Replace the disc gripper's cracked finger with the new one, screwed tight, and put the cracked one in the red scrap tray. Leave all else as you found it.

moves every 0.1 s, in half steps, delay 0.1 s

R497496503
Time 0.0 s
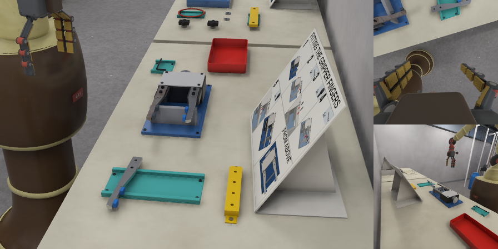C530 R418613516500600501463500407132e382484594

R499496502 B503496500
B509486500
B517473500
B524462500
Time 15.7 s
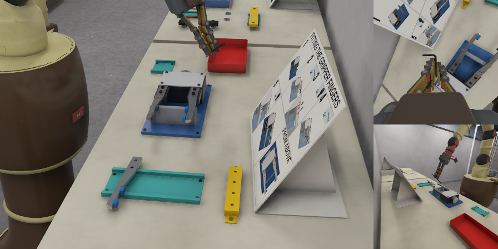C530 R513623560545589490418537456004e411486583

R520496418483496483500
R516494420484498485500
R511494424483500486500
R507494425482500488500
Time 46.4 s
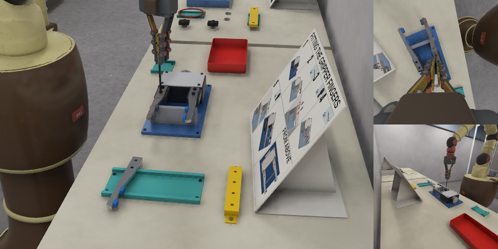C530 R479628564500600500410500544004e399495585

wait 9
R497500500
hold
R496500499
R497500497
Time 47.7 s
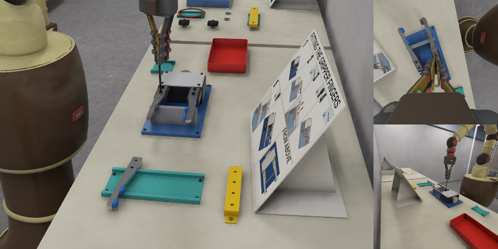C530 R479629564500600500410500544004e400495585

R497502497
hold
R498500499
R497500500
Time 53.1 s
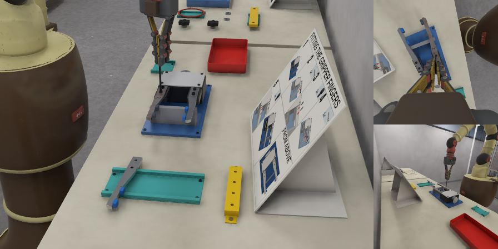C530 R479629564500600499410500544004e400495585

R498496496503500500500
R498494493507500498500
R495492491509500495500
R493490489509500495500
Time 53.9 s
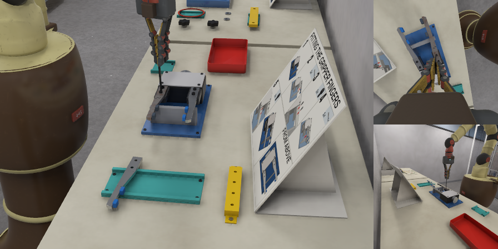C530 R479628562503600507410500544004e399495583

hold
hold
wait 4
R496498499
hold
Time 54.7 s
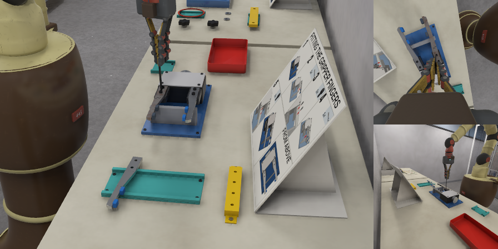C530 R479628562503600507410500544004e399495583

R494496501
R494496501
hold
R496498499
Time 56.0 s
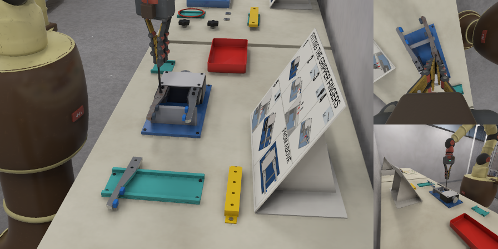C530 R478629562503600507410500544004e399495583

R497502500
R497504500
hold
R498498499
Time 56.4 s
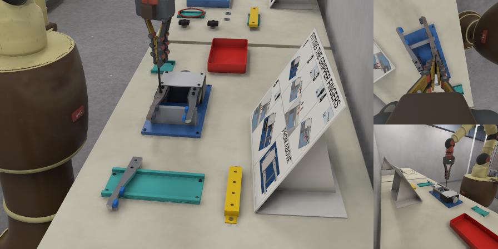C530 R478629562503600507410500544004e399495583

hold
hold
R496498499
hold
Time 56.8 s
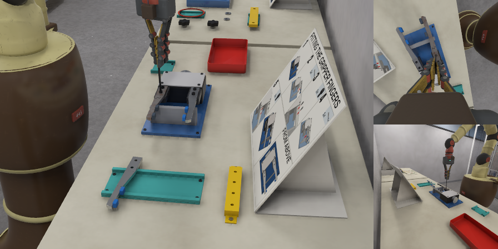C530 R479629562503600507410500544004e399495583

hold
hold
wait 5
R498500499
hold
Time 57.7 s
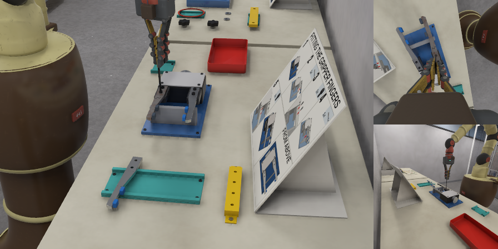C530 R479629562504600507410500544004e399495583

R497500500500496500500
R497500500500490500500
R497502500500486500500
R497502500500484500500
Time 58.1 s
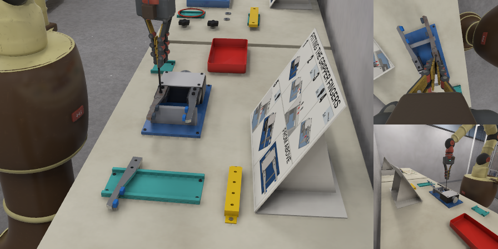C530 R479629562503600507408500539004e399495583

R497500500500482500500
R497500500500482500500
R498500496503484500500
R498502496503484500500
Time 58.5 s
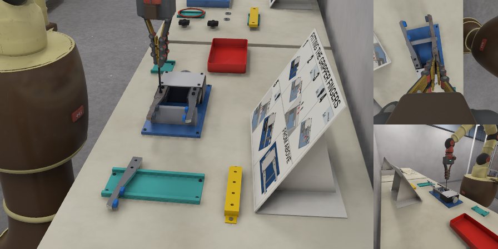C530 R479629562502600507404500527004e400495583

R498502499500484500500
R494500501498484499500
R494500501498484499500
R497500500500484500500
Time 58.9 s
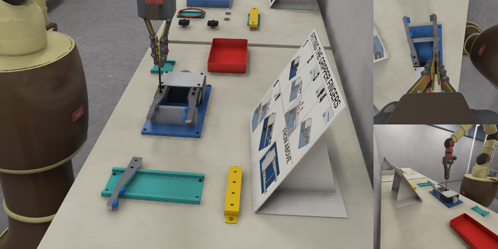C530 R479629562501600508401500516004e401495583

R498502499502482501500
R498502499502482501500
R497500500500484500500
R496500502498484499500
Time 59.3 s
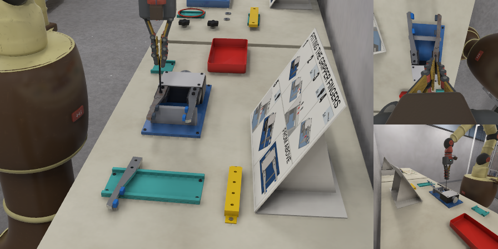C530 R479629562500600508400499505004e402495582

R496502499501484498500
R496500499501484498500
R497502500500484500500
R497502500500482500500
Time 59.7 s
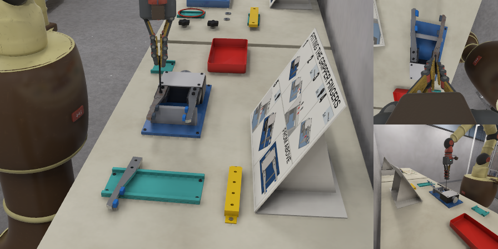C530 R478629562499600507400500492004e402495583

R498502499502482501500
R497500497503484500500
R496502499501484498500
R496502502498484499500
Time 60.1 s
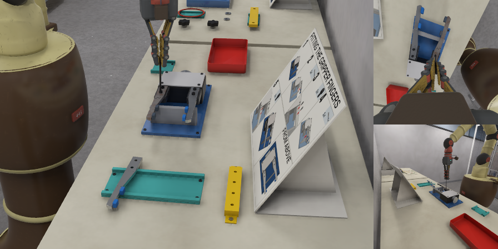C530 R479629562498600508402500480004e402495582

R496500499500484500500
R497500500500482500500
R497502500500482500500
R496502499500484500500
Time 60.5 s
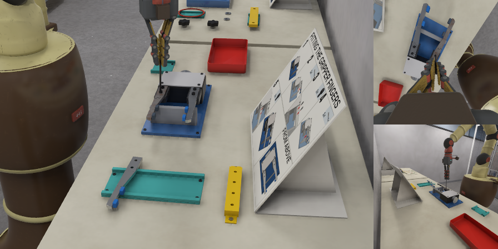C530 R478629562497600507405500467004e402495582

R496502499500484500500
R497500500500484500500
R497500500500484500500
R498500499502484501500
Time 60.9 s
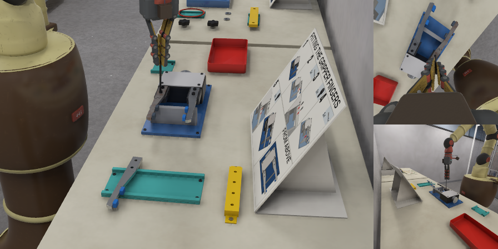C530 R478629562497600506409500458004e403495583

R498502499502482501500
R497502500500482500500
R494500501500484497500
R496500499501484498500
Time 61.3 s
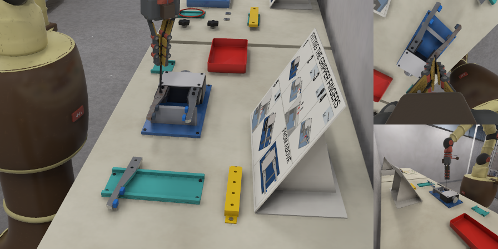C530 R478629562495600506416499446004e404496582

R497500500500484500500
R497502500500482500500
R497502500500482500500
R498500499502484501500
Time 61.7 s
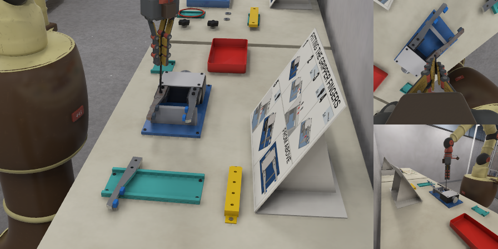C530 R478629562495600505423500436004e403495583

R498500499502484501500
R496500499500484500500
R494502501500484497500
R496502499501484498500
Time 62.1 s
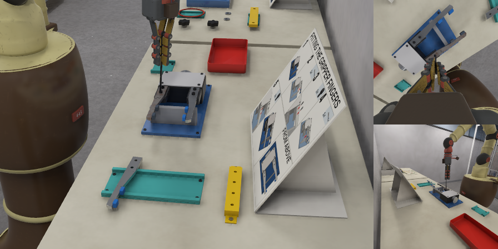C530 R478629562494600505432499427004e404496582

R497500500500482500500
R498500499502482501500
R497500500500484500500
R496502499500484500500
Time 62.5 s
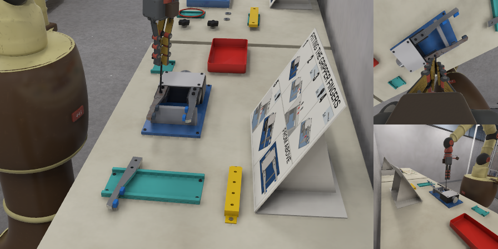C530 R478629562493600505441500419004e404496583

R496502499500484500500
R497500500500484500500
R497500500500484500500
R496500499501482498500
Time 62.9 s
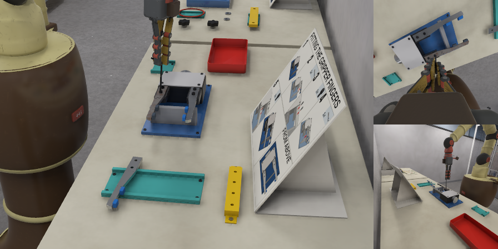C530 R478629562493600503451499413004e404496583

R496502499501482498500
R496500499500484500500
R497500500500484500500
R497502500500484500500
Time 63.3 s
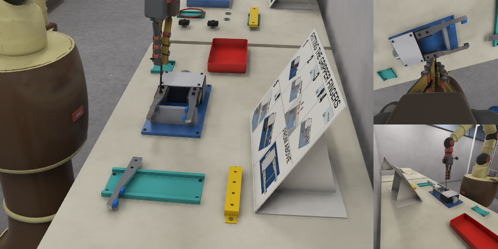C530 R478629562493600502462500407004e404495583

R497502500500484500500
R498500499502484501500
R498500499502482501500
R497500500500482500500
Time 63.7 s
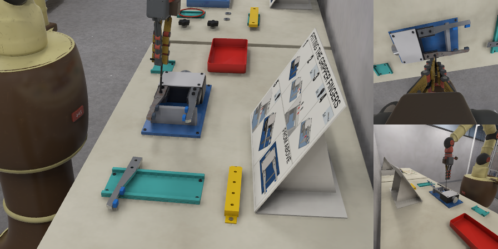C530 R478629561492600502474500404004e405495583

R494502501500484497500
R496502499501484498500
R496500499500484500500
R497500497502482501500
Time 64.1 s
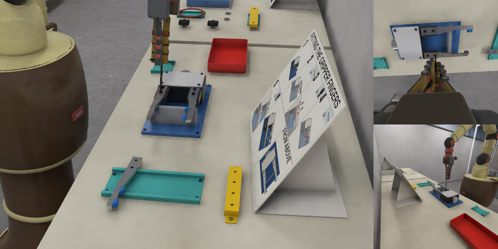C530 R478629561493600501486500401004e404495583

R497500500500482500500
R497502500500484500500
R497502500500484500500
R496500499500484500500
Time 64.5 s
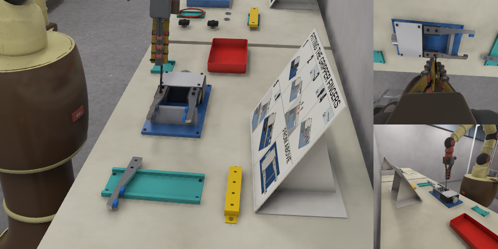C530 R478629561492600500498500400004e404495583

R496500499500484500500
R496500499500484500500
R498502499502482501500
R498500499502482501500
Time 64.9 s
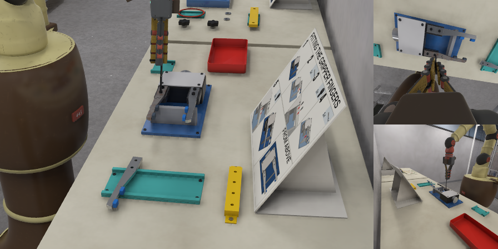C530 R478629561493600499510500400004e404495584

R498500499500484500500
R498502499500484500500
R496502499500484500500
R496500499500484500500
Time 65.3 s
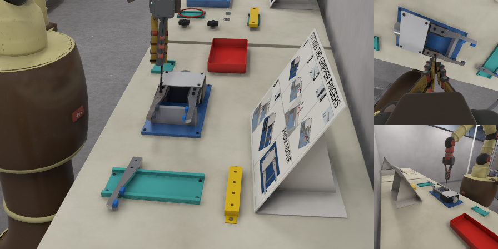C530 R478629561492600498522500403004e404495584

R496500499500482500500
R496502499500482500500
R497502500500484500500
R497502500500484500500
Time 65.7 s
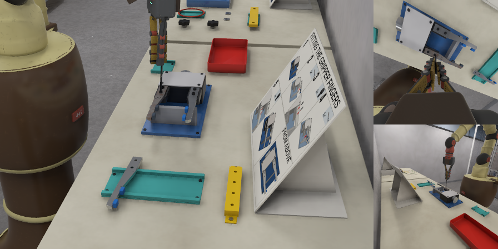C530 R478629561493600497534500406004e404495584

R497500500500484500500
R496500499500484500500
R496502499500484500500
R496502499500482500500
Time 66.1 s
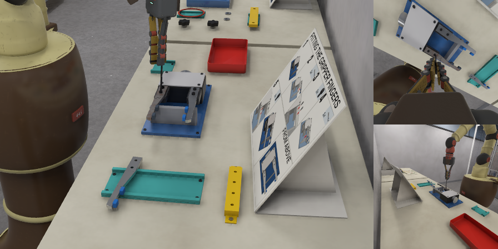C530 R478629561493600496545500411004e404495584

R496502499500482500500
R496500499500484500500
R496500499500484500500
R496502499500482500500
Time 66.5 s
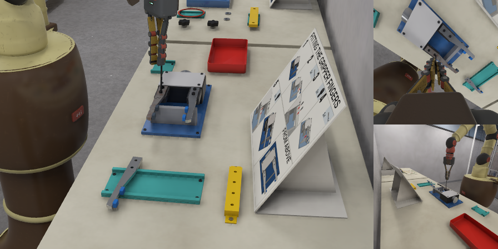C530 R478629561494600495554499416004e403495584

R497502500500482500500
R497500500500484500500
R496500499500484500500
R497500497502484501500
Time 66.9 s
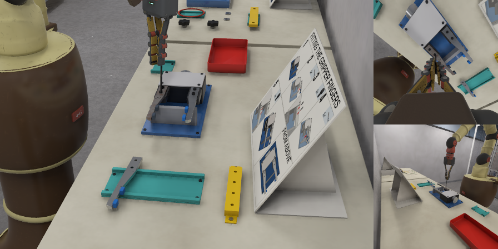C530 R478629561495600494565499424004e403494585

R497502497502484501500
R497502500500484500500
R496500502498482499500
R497500500500482500500
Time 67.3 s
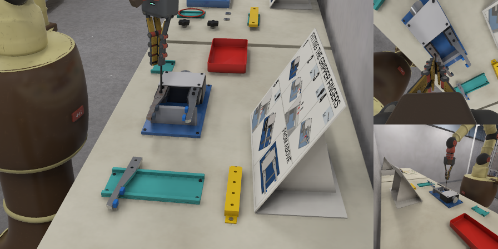C530 R478629561495600494574500433004e403494585

R496500499500484500500
R496502499500484500500
R496502499500484500500
R496502499500484500500
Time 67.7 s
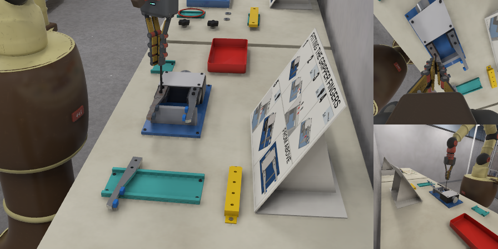C530 R478629561496600493582499442004e402494585

R496500499500482500500
R497502500499482502500
R499502502499484502500
R498502499502484501500
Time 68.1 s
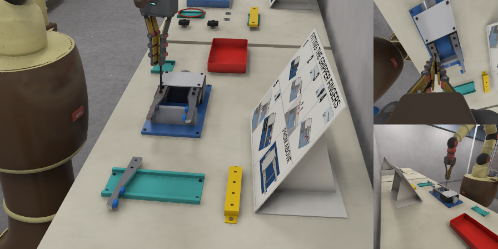C530 R478629561497600492588499453004e402494585

R497500497503484500500
R494500498501484498500
R497502497500484500500
R497502500499484502500
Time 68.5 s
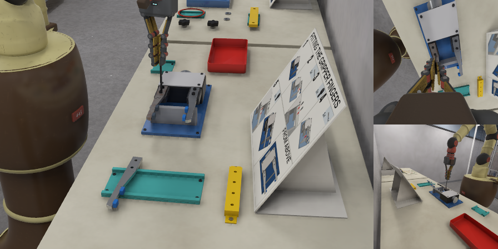C530 R478629561498600493593499464004e401494585

R497500500499486502500
hold
hold
R497496497
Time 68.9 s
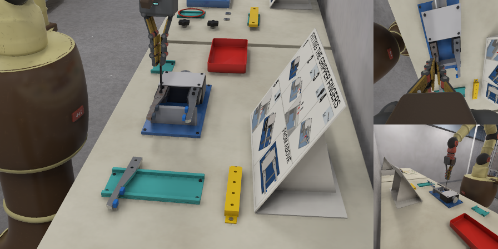C530 R479629561498600492596500471004e401494585

R498494499
R497490500
R497488500
R497488500
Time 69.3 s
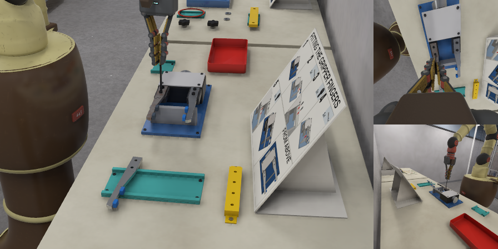C530 R479628561497600492596500471004e401493585

hold
hold
hold
R498498499500506500500
R497498497500536500500
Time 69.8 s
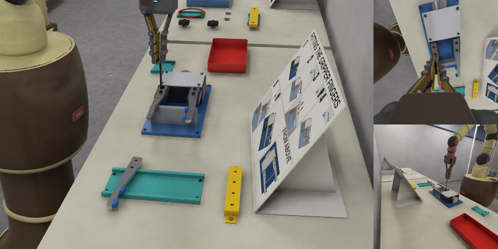C530 R479628562497600492596500471004e401493585

R495496496501570498500
R497496497501584498500
R497498500500586500500
R499498502499586502500
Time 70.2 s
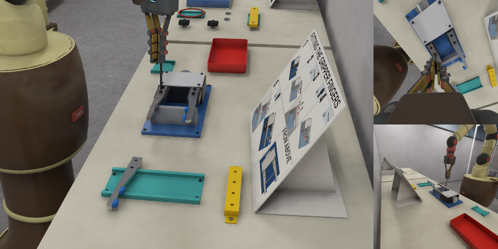C530 R478628561495600494575500434004e402493585

R497498500500588500500
R496498499500588500500
R496498499500588500500
R497496497500586500500
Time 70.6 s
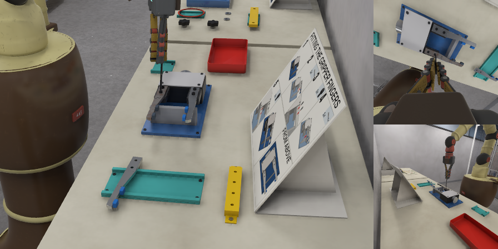C530 R478628562492600498519500402004e404494584

R498496499500586500500
R497498500500588500500
R497498500500588500500
R496496499501588498500
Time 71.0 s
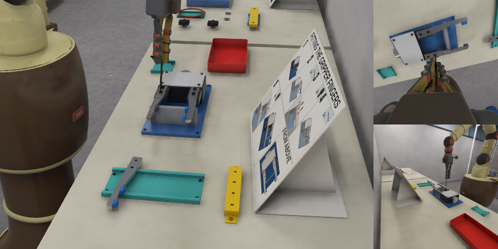C530 R478628562492600503456499410004e405494583

R497496497500586500500
R497496497500586500500e494504498
R498496499500582500500
R498496499500552500500
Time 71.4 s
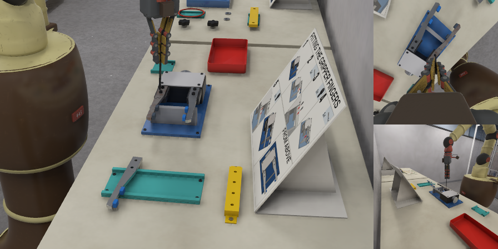C530 R478628562496600507411499455004e403494582

R498496499
R497498500500502500500
hold
hold
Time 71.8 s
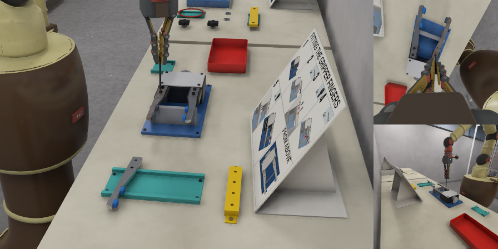C530 R479628562497600508403499477004e403494582

hold
hold
R497498497
hold
R496498499
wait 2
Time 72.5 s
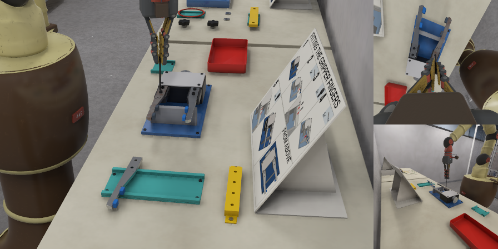C530 R478628562497600508403499477004e403494582

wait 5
R498496499
hold
hold
R497498497
hold
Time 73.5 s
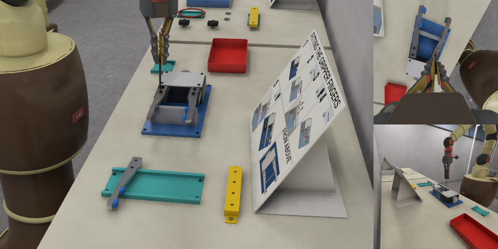C530 R478628562497600508403499477004e403494582

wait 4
R498500499
R498502499
R497502500
R496502499
